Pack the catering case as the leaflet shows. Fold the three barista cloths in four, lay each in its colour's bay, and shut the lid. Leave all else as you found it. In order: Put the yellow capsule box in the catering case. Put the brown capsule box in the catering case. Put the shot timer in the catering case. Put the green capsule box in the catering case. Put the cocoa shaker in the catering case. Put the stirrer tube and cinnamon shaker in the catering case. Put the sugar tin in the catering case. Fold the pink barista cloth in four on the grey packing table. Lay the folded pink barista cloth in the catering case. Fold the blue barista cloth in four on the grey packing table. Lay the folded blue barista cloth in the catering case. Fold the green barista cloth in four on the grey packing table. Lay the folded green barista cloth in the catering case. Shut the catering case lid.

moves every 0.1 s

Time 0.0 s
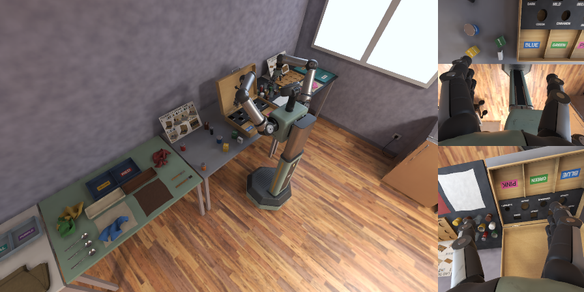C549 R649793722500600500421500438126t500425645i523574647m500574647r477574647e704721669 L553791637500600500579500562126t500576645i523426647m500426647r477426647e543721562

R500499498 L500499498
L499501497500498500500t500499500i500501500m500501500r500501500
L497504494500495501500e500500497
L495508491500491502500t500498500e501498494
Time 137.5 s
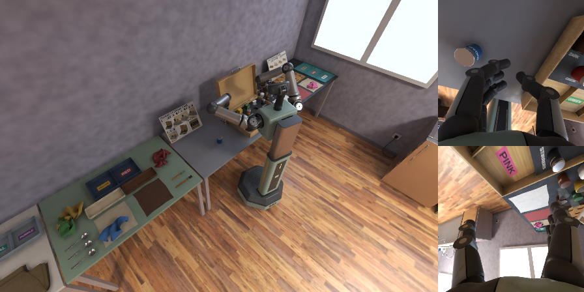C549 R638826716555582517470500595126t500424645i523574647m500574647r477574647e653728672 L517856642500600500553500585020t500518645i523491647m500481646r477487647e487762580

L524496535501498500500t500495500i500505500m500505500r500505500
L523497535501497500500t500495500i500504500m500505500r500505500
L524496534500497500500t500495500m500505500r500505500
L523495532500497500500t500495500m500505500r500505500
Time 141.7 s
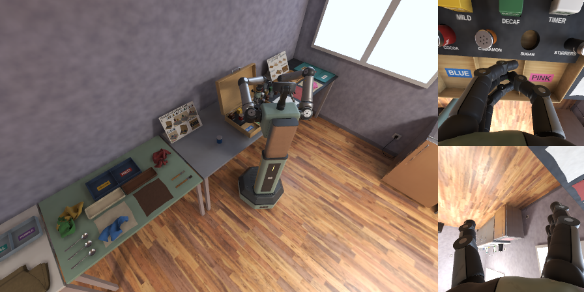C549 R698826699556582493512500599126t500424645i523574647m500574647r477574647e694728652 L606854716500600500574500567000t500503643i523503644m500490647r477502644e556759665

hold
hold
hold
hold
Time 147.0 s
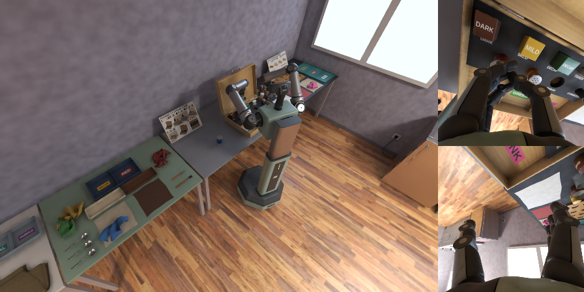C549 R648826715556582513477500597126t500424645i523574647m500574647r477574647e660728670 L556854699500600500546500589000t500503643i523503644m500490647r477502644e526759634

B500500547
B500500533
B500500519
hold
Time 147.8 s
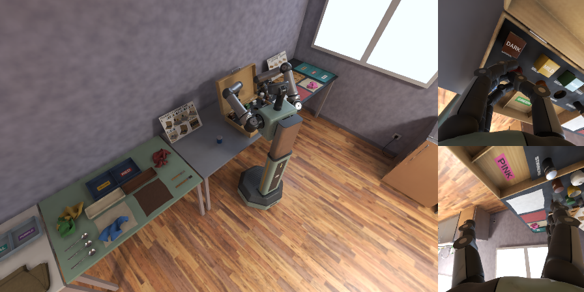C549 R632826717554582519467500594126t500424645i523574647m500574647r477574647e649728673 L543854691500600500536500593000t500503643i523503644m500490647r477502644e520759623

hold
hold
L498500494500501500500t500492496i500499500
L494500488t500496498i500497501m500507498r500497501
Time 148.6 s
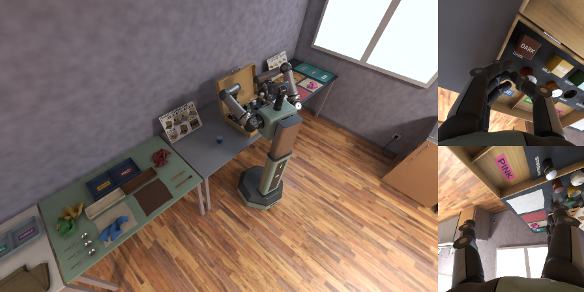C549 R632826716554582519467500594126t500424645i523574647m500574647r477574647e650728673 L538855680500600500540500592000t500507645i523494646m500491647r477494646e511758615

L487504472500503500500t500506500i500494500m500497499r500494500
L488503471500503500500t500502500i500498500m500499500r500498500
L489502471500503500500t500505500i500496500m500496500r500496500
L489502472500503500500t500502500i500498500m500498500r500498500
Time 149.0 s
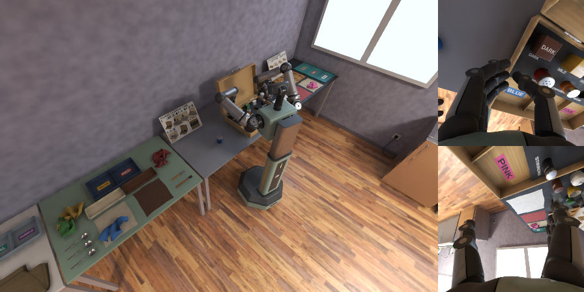C549 R632826716554582519467500594126t500424645i523574647m500574647r477574647e649728673 L532857668500600501545499590005t500512645i523490646m500489646r477490646e502758605

L489502473499503500500t500505500i500495500m500495500r500495500
L489502474499503500500t500502500i500498500m500499500r500498500
L489501473500503500500t500505500i500495500m500496500r500495500
L488501473500503500500t500502500i500498500m500498500r500498500e488498478
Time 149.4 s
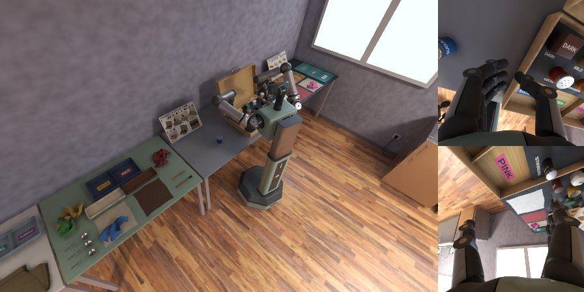C549 R632826716554582519467500594126t500424645i523574647m500574647r477574647e649728673 L527858657500600501549499587012t500515645i523486646m500486646r477486646e496758595

L487502473500503500500t500505500i500495500m500495500r500495500
L487503473500503500500t500502500i500498500m500498500r500499500
L486504471500503500500t500505500i500495500m500495500r500496500
L483505470499503500500t500507500i500493500m500493500r500493500
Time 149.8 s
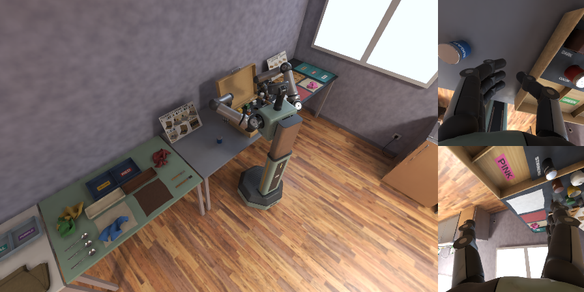C549 R632826716554582519467500594126t500424645i523574647m500574647r477574647e649728673 L521859645500600501553499585019t500519645i523482646m500482646r477483646e490759583

L480507467499503500500t500510500i500490500m500490500r500490500
L478507465500503501500t500501500i500499500m500499500r500499500
L477505464500503500500t500502500i500499500m500499500r500498500
L476504466500503500500t500504500i500497500m500497500r500497500e492509461
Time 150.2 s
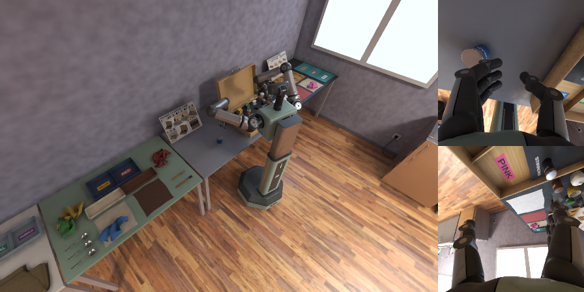C549 R632826716554582519467500594126t500424645i523574647m500574647r477574647e649728673 L512862630501600501557499582030t500525645i523477646m500477646r477477646e485764566

L477505466500503500500t500508500i500492500m500492500r500492500
L478505466t500501500i500499500m500499500r500499500
L481507470499502501500t500503500i500498500m500498500r500498500
L486509477t500504500i500496500m500496500r500496500
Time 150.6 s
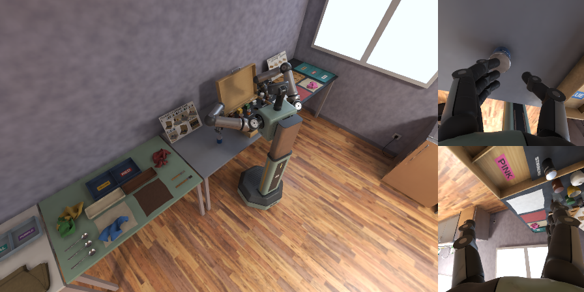C549 R632826716554582519467500594126t500424645i523574647m500574647r477574647e649728673 L502865615501600501560499580038t500529645i523473647m500473647r477473646e483770548

L492509485t500508500i500492500m500492500r500492500
L496509491t500511500i500489500m500489500r500489500
L499505495t500512500i500488500m500488500r500488500
Lt500513500i500488500m500488500r500487500
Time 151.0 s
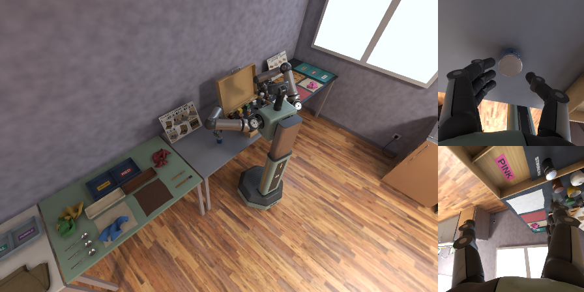C549 R632826716554582519467500594126t500424645i523574647m500574647r477574647e649728673 L499869611500600500560500580057t500538645i523463647m500463647r477463646e483774544

Lt500513500i500488500m500488500r500488500
L501499500
hold
hold
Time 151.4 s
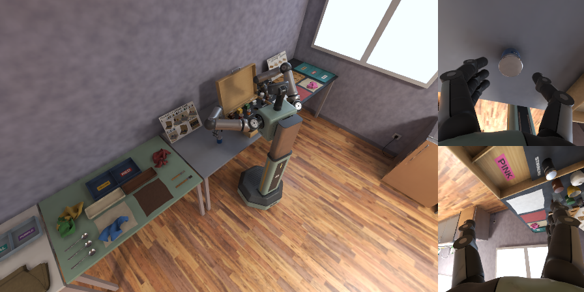C549 R632826716554582519467500594126t500424645i523574647m500574647r477574647e649728673 L499869611500600500560500580080t500549645i523452647m500452647r477452647e483774544

L502504499
L502509498i500499500m500499500r500499500
L503512498t500501500
L504512498m500499500r500499500e498508502
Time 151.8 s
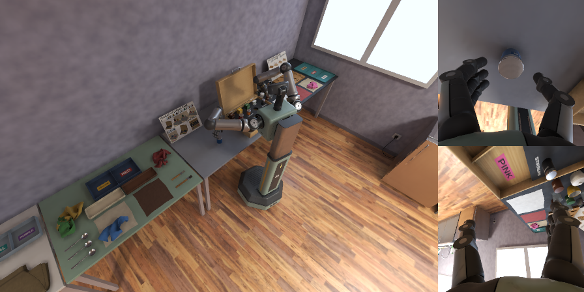C549 R632826716554582519467500594126t500424645i523574647m500574647r477574647e649728673 L499873610500600500560500580082t500550645i523451647m500451647r477451646e482775544

L504510498
L503507499
hold
hold
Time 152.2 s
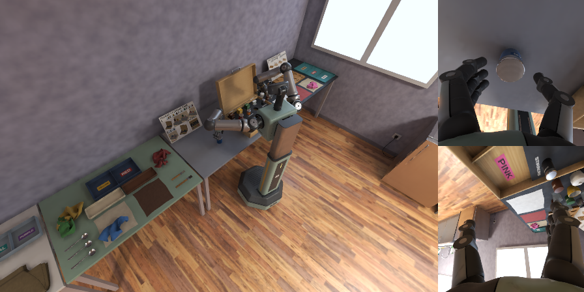C549 R632826716554582519467500594126t500424645i523574647m500574647r477574647e649728673 L500876610500600500560500580082t500551645i523451647m500451647r477451646e482777545

hold
hold
hold
L502499500
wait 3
L501502499
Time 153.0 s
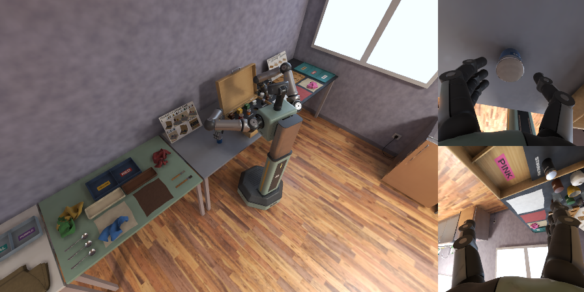C549 R632826716554582519467500594126t500424645i523574647m500574647r477574647e649728673 L500876610500600500560500580082t500551645i523451647m500451647r477451646e482777545

L501507499t500499500r500501500
L500513499i500501500m500501500e499508504
L499517499t500498500i500502500r500502500e498512503
L499517500t500497500i500501500e498513503
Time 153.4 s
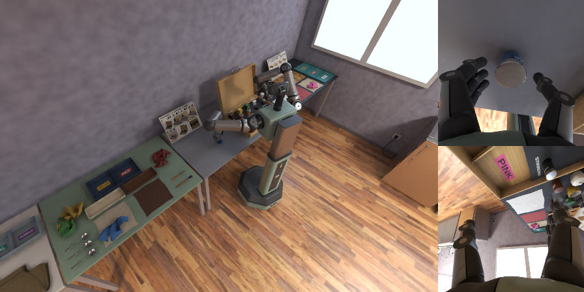C549 R632826716554582519467500594126t500424645i523574647m500574647r477574647e649728673 L500882610500600500560500580082t500550645i523451647m500451647r477451646e482780546

L501514500t500493500i500503500m500503500r500503500e499511504
L502510500t500501500i500501500m500501500r500501500
L502505500t500497500i500503500m500503500r500503500
L502502500t500502500i500500499m500501500r500499500
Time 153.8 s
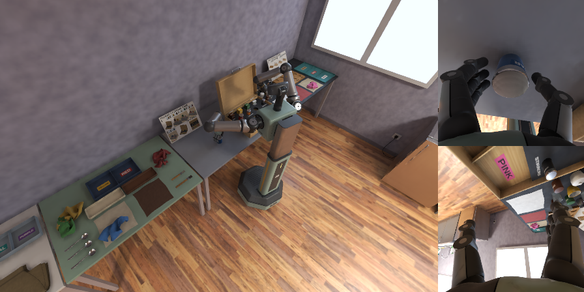C549 R632826716554582519467500594126t500424645i523574647m500574647r477574647e649728672 L499887610500600500560500580077t500548645i523453647m500453647r477453646e481783547

Li500499500
Li500499500r500499500
hold
Lt500499500i500503500m500502500r500502500
Lt500496500i500505500m500505500r500505500
Li500505500
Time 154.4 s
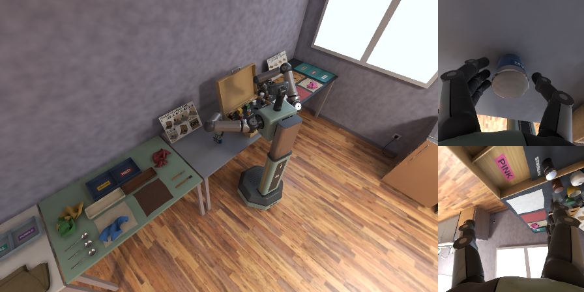C549 R632826716554582519467500594126t500424645i523574647m500574647r477574647e649728672 L500887610500600500560500580073t500547645i523456646m500456647r477455646e481783547

Lt500496500i500505500m500505500r500505500
Li500505500m500505500r500505500
Lt500497500i500505500m500505500r500505500
Lt500496500i500505500m500505500r500505500
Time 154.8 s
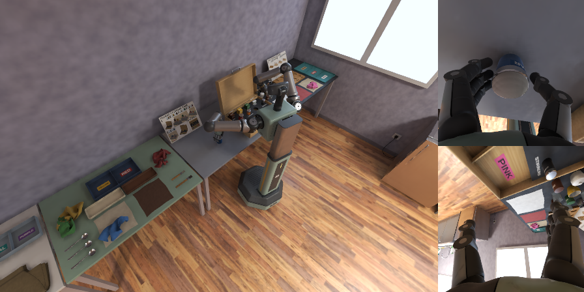C549 R632826716554582519467500594126t500424645i523574647m500574647r477574647e649729672 L500887610500600500560500580065t500544645i523461646m500461647r477461646e481783547

Lt500496500i500505500m500505500r500505500
Lt500495500i500505500m500505500r500505500
Lt500495500i500505500m500501500r500505500
Lt500495500i500505500r500505500
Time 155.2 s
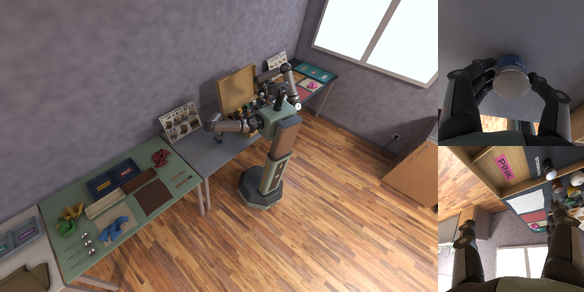C549 R632826716554582519467500594126t500424645i523574647m500574647r477574647e649729672 L500887610500600500560500580057t500539645i523466646m500464647r477466647e481783547

Lt500495500i500505500m500499500r500505500
Lt500495500i500505500r500505500
Lt500500499i500505500r500505500
Li500505500r500505500
